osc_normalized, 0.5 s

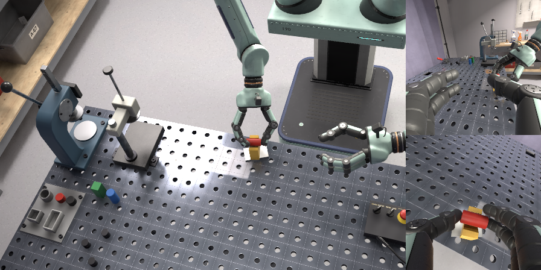R 712 -154 90, 69 15 -71, 37 -91 18, 40, tips 0 -32 176, 15 27 177, -15 34 179. L 766 90 210, 27 -96 -11, -96 -26 -4, 52, tips 0 38 176, 15 -37 178, -15 -36 178. Camera 1543 216 1492, -48 -32 -82, -32 93 -17

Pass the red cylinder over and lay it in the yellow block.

[0.002, 0.002, -0.034, 0.000, 0.000, 0.000, 0.67, 0.000, 0.000, 0.000, 0.000, 0.000, 0.000, 0.000, 0.017, 0.003, 0.000, 0.000, 0.000, 0.000, 0.000, 0.000, 0.32, 0.000, 0.000, 0.000, 0.000, 0.000, 0.000, 0.000, 0.000, 0.000]
